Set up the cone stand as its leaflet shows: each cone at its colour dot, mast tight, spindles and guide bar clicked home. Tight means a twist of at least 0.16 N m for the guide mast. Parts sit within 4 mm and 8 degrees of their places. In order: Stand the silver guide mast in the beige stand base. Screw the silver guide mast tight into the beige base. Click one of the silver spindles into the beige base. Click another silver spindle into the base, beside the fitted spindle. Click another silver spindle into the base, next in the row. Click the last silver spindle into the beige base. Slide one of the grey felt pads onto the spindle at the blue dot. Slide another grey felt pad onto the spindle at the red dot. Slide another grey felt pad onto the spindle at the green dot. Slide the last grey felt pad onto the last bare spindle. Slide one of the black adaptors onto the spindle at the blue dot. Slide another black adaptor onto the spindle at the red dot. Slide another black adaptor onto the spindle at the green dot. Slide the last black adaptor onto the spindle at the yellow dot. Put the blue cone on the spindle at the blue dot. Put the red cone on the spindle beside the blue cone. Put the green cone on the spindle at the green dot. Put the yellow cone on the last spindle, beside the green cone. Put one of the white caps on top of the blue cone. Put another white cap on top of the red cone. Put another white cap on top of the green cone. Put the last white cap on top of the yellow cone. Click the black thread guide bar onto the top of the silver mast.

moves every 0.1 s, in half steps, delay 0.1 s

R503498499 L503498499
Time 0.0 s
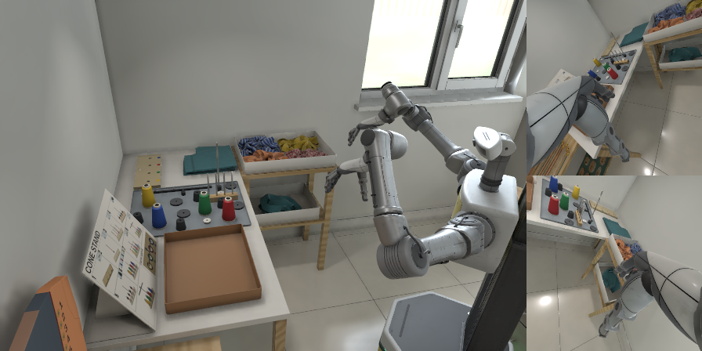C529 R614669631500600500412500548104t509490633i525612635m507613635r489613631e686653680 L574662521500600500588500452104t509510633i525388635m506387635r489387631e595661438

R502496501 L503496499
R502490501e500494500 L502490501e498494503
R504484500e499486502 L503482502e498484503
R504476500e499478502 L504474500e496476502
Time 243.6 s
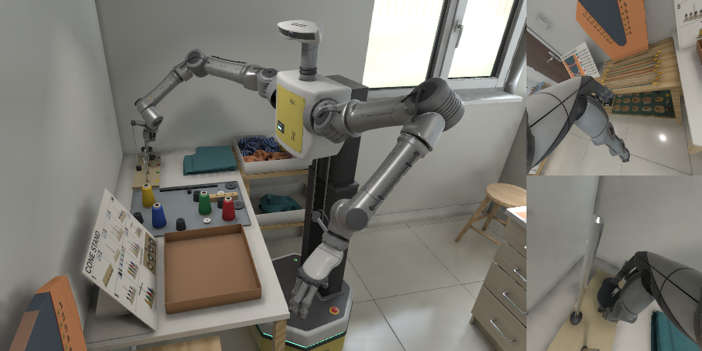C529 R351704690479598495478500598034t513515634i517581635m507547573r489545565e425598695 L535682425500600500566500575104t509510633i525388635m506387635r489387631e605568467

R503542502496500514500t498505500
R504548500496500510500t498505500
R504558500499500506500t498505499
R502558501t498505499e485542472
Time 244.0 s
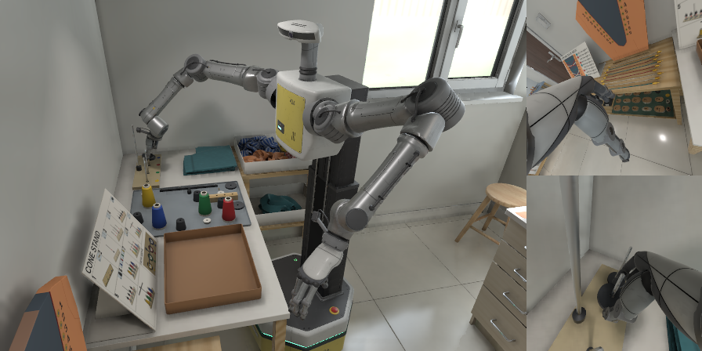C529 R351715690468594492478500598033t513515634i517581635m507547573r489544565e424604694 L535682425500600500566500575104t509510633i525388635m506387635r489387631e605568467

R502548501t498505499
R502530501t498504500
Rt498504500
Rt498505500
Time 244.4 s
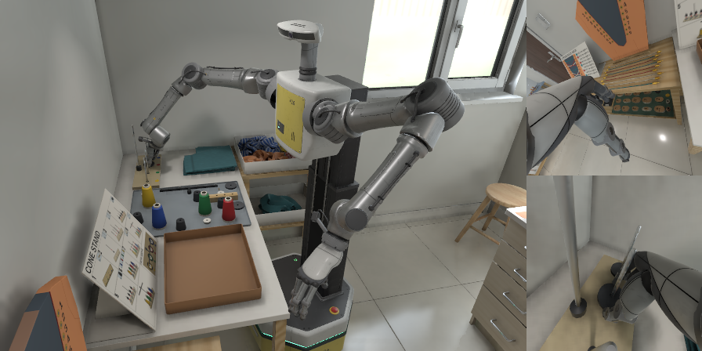C529 R351725690467594492478500598033t513515634i517581635m507547573r489544565e422611690 L534682425500600500566500575104t509510633i525388635m506387635r489387631e605568467

R502498501t498505500
Rt498505499
Rt499502500i500498500
R503498502t500499500i500499500
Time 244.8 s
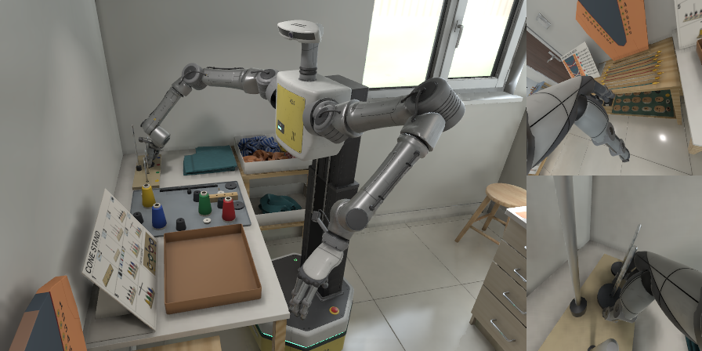C529 R351726690467594492478500598033t513515634i517581635m507547573r489544565e422611689 L535682425500600500566500575104t509510633i525388635m506387635r489387631e605568467

R503496502i500501500
R503494502t500499500
R512484503t500499500i500502500
R527466505
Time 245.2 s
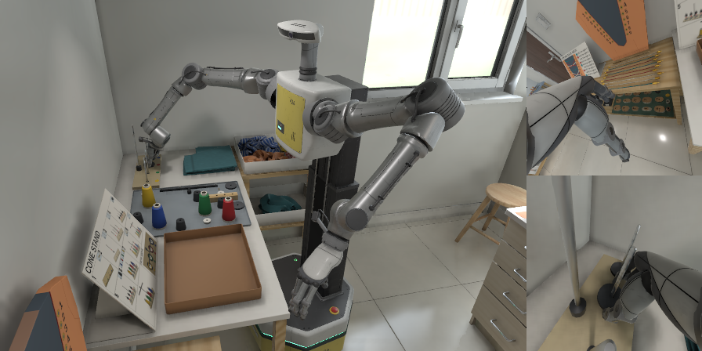C529 R351726690467594492478500598035t512513634i517582636m507547573r489544565e422611690 L535682425500600500566500575104t509510633i525388635m506387635r489387631e605568467

R552458504t499496500i500507500m500500503r500499502
R579466498500502500500t500497500m500500505r500499504
R591480479499506497500t500499500m500500505r500499505
R588492453499510494500i499502500m500500504r500500504
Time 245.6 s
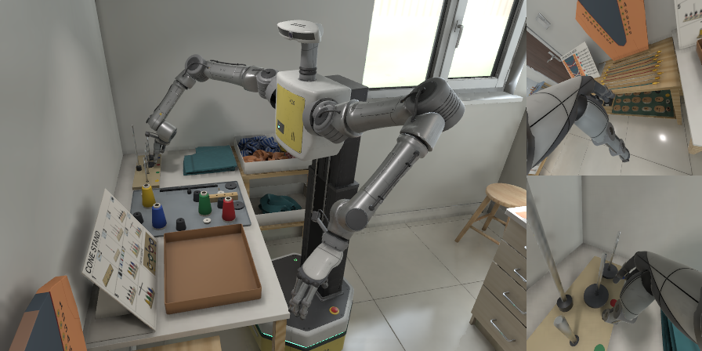C529 R362718690466594493479500598041t512511634i517588636m507547576r489544567e426602697 L535682425500600500566500575104t509510633i525388635m506387635r489387631e605568468

R582498436500510493500
R582500433501510494500e485496474
R583498431500512493500m500500501r500500501e483502471
R584498432500512493500e482508468
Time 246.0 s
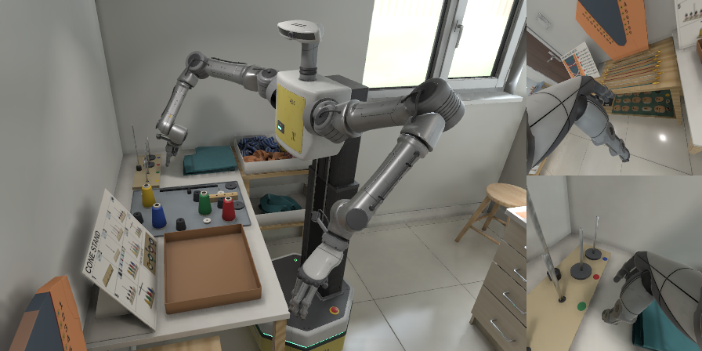C529 R381717678469595495486501599041t512511634i516590636m507547580r489544571e425600695 L534682425500600500566500575104t509510633i525388635m506387635r489387631e605568467

R586500434500510493500e479512461
R583500434500510493500
R582498433500512493500
R584500432500512493500
